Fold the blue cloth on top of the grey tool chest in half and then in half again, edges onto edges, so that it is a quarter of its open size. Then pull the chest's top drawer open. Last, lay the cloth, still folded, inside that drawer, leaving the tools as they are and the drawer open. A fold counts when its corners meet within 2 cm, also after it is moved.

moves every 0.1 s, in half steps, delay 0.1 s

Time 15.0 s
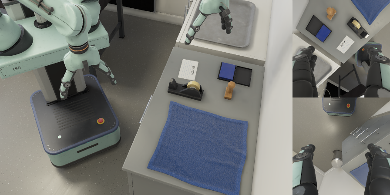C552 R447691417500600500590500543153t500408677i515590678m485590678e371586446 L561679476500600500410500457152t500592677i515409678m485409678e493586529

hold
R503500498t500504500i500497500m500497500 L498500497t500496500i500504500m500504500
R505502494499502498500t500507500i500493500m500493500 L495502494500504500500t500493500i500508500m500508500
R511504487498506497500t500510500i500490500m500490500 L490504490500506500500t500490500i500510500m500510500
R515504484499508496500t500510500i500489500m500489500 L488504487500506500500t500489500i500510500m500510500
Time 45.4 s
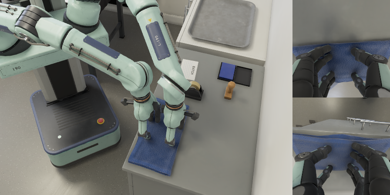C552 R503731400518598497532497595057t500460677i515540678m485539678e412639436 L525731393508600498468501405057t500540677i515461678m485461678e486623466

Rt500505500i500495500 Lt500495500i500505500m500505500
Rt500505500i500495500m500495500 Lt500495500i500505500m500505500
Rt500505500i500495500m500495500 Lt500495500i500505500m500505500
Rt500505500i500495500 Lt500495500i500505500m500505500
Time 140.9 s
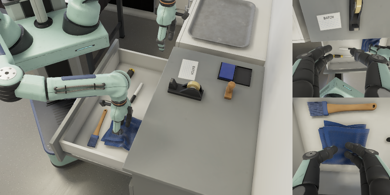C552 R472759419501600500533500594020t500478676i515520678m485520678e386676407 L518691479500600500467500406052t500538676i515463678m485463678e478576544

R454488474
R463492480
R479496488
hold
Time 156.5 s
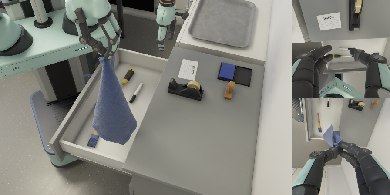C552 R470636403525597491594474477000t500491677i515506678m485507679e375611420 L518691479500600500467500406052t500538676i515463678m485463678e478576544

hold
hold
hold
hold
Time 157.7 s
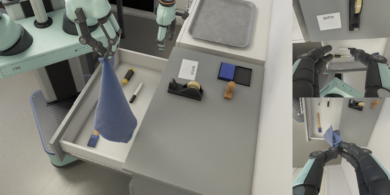C552 R470636403525597491594474477000t500491677i515506678m485507679e375611420 L518691479500600500467500406052t500538676i515463678m485463678e478576544

hold
hold
R500500500504500499500
R499502498508498497500
R499506498511496495500
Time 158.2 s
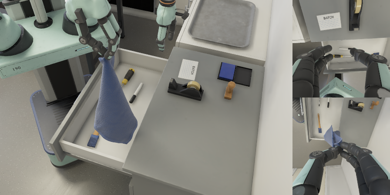C552 R470636403525597493594474476000t500491677i515506678m485507679e375611420 L518691479500600500467500406052t500538676i515463678m485463678e478576544

R499508496515496494500e496526481
R499508496519494491500
R499510496522494489500
R498510494522492489500
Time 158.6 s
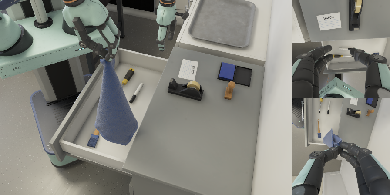C552 R470638403530595505593472477000t500491677i515506678m485507679e374616416 L518691479500600500467500406052t500538676i515463678m485463678e478576544

R498512494525492490500
R500512497525492490500
R499512496522492489500
R499512496522492489500
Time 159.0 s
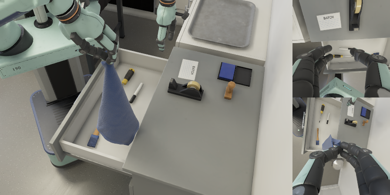C552 R470640402537590523592468477000t500491677i515506678m485507679e372622411 L518691479500600500467500406052t500538676i515463678m485463678e478576544

R499512496525492490500
R501512494525492490500
R502512496522492489500
R499512496522492489500
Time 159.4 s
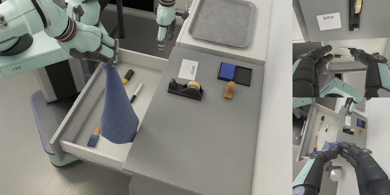C552 R470642402542582540591465477000t500491677i515506678m485507679e372629408 L518691479500600500467500406052t500538676i515463678m485463678e478576544

R499514496525492490500
R499514496525492490500
R500512497522492489500
R500510497519494491500
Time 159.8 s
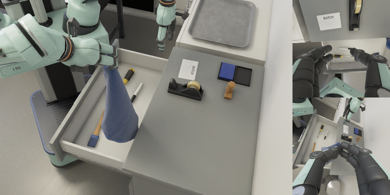C552 R470645401545570555589462476000t500491677i515506678m485507679e372636405 L518691479500600500467500406052t500538676i515463678m485463678e478576544

R500510497517496493500
R500508500513496493500
R499504498508498497500e510518497
R500500500504498499500
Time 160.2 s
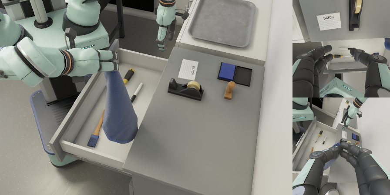C552 R470647401547561564588459475000t500491677i515506678m485507679e373642404 L518691479500600500467500406052t500538676i515463678m485463678e478576544

hold
hold
hold
hold
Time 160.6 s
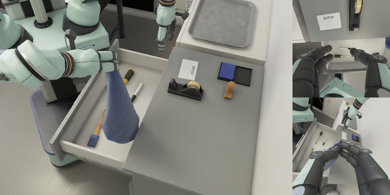C552 R470647401546560565588460475000t500491677i515506678m485507679e374643404 L518691479500600500467500406052t500538676i515463678m485463678e478576544

hold
hold
hold
R500496500496498498500
R502494499492496496500
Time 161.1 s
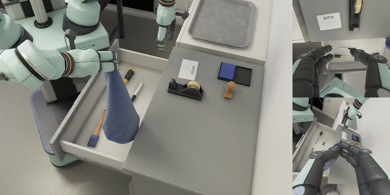C552 R470647401546560565588460475000t500491677i515506678m485507679e374643404 L518691479500600500467500406052t500538676i515463678m485463678e478576544

R503490500488494497500
R503488500484492495500
R504484502480488492500
R506482501477486492500
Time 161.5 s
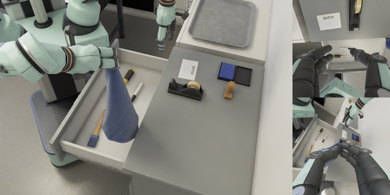C552 R471645401545564562588455482000t500491677i515507678m485507679e375639406 L518691479500600500467500406052t500538676i515463678m485463678e478576544

R507478500473484490500
R507478500472484488500
R507476500469484488500
R507476500469482488500
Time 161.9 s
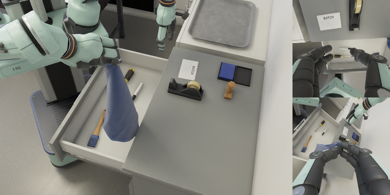C552 R472641401544572554585447501000t500491677i515507678m485507679e378632410 L518691479500600500467500406052t500538676i515463678m485463678e478576544

R506476501469482488500
R506478501469484488500
R507478500469484488500
R507478500469482488500
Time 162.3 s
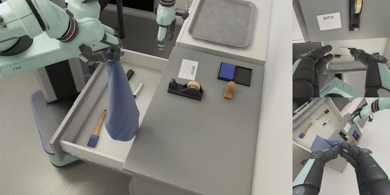C552 R474636400544579542578443525000t500491677i515507678m485507679e378625413 L518691479500600500467500406052t500538676i515463678m485463678e478576544

R510480500469482488500
R509480499470484490500e494492502
R510484497472484488500e494496499
R516488498471482487500
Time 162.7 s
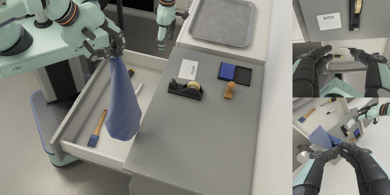C552 R476632400547584529569445547000t500491677i515507678m485507678e376622414 L518691479500600500467500406052t500538676i515463678m485463678e478576544

R518490497469482488500
R519490496469484488500
R519490496469484488500
R518492494471484487500
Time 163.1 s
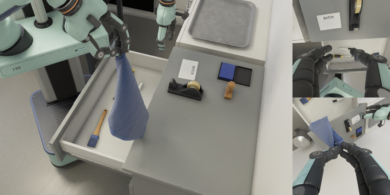C552 R480630399551584517557452567000t500491677i515507678m485506678e375620414 L518691479500600500467500406052t500538676i515463678m485463678e478576544

R518492494471482487500
R519492496469482488500e490510490
R519492496469482488500e492512489
R519494496469484488500
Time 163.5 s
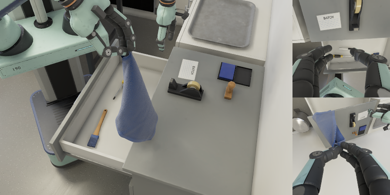C552 R484628397557582505543465583000t500492677i515507678m485506678e373621412 L518691479500600500467500406052t500538676i515463678m485463678e478576544

R516494495472484488500
R515494497475486489500
R512496496479488491500
R510498497483490493500
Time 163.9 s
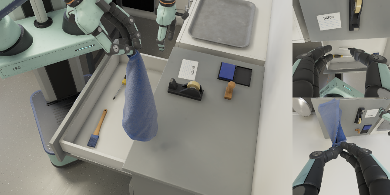C552 R488627396563577495531481593000t500492677i515507678m485506678e370622410 L518691479500600500467500406052t500538676i515463678m485463678e478576544

R509496499488492494500
R504498499492496496500
R502498499496498498500
hold
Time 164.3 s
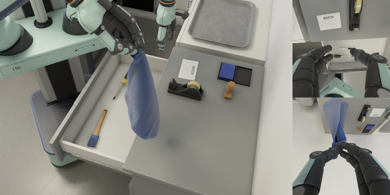C552 R490626396567574491525489596000t500492677i515507678m485506678e369623409 L518691479500600500467500406052t500538676i515463678m485463678e478576544

hold
hold
hold
hold
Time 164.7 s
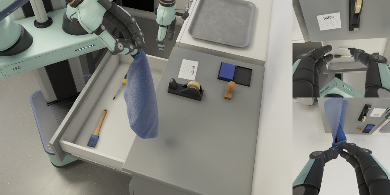C552 R490626396567574491524489596000t500492677i515507678m485506678e369623409 L518691479500600500467500406052t500538676i515463678m485463678e478576544

R500500500
hold
hold
hold
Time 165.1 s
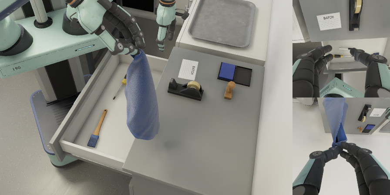C552 R490626396567574491524489596000t500492677i515507678m485506678e369624409 L518691479500600500467500406052t500538676i515463678m485463678e478576544

hold
hold
hold
hold
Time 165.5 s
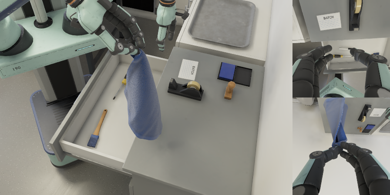C552 R490626396567574491524489596000t500492677i515507678m485506678e369624409 L518691479500600500467500406052t500538676i515463678m485463678e478576544

hold
hold
hold
hold
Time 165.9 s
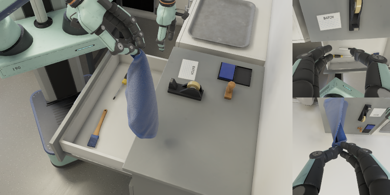C552 R490626396567574491524489596000t500492677i515507678m485506678e369624409 L518691479500600500467500406052t500538676i515463678m485463678e478576544

hold
hold
hold
hold
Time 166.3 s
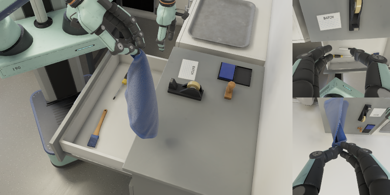C552 R490626396567574491524489596000t500492677i515507678m485506678e369624409 L518691479500600500467500406052t500538676i515463678m485463678e478576544

hold
hold
hold
hold
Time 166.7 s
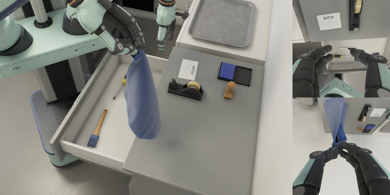C552 R490626396567574491524489596000t500492677i515507678m485506678e369624409 L518691479500600500467500406052t500538676i515463678m485463678e478576544

hold
hold
hold
hold
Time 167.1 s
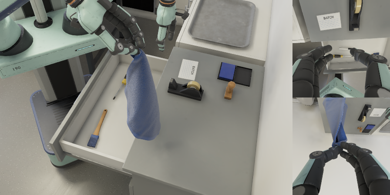C552 R490626396567574491524489596000t500492677i515507678m485506678e369624409 L518691479500600500467500406052t500538676i515463678m485463678e478576544

hold
hold
hold
hold
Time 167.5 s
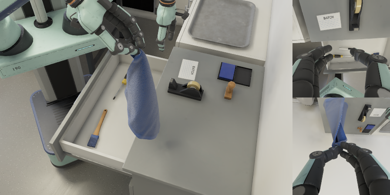C552 R490626396567574491524489596000t500492677i515507678m485506678e369624409 L518691479500600500467500406052t500538676i515463678m485463678e478576544

hold
hold
hold
hold
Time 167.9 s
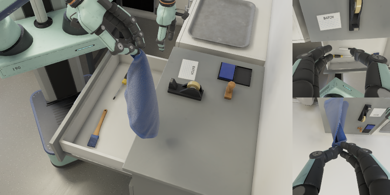C552 R490626396567574491524489596000t500492677i515507678m485506678e369624409 L518691479500600500467500406052t500538676i515463678m485463678e478576544

hold
hold
hold
hold
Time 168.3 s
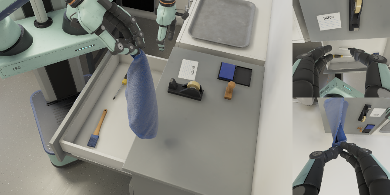C552 R490626396567574491524489596000t500492677i515507678m485506678e369624409 L518691479500600500467500406052t500538676i515463678m485463678e478576544

hold
hold
hold
hold
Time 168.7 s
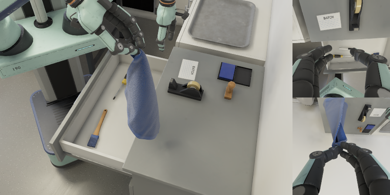C552 R490626396567574491524489596000t500492677i515507678m485506678e369624409 L518691479500600500467500406052t500538676i515463678m485463678e478576544

hold
hold
hold
L494498492493510497500
